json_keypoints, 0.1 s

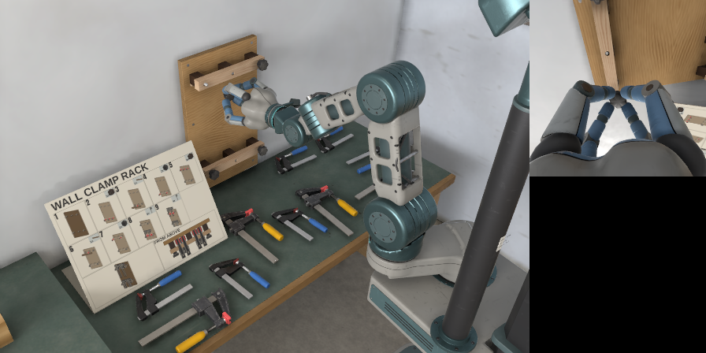R 681 209 409, 99 11 -10, -15 78 -61, 23, tips 0 -19 157, 20 0 157, 0 23 157, -22 0 157. Base. Camera -404 855 1119, 65 -45 -61, -57 -83 0
{"arm": {"points": [562.8, 195.3, 420.7, 684.6, 192.1, 421.7, 678.2, 225.4, 395.5], "thumb": [0.0, -18.8, 156.7], "index": [19.7, 0.0, 156.6], "middle": [0.0, 23.0, 156.5], "ring": [-22.3, 0.0, 156.7]}, "base": [0.0, 0.0, 0.000]}

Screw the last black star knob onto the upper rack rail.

{"arm": {"points": [591.7, 218.3, 418.6, 712.3, 221.9, 425.5, 709.4, 243.2, 407.5], "thumb": [0.0, -8.0, 151.9], "index": [3.7, 1.0, 148.6], "middle": [-1.0, 5.2, 147.7], "ring": [-5.3, 1.0, 147.7]}}
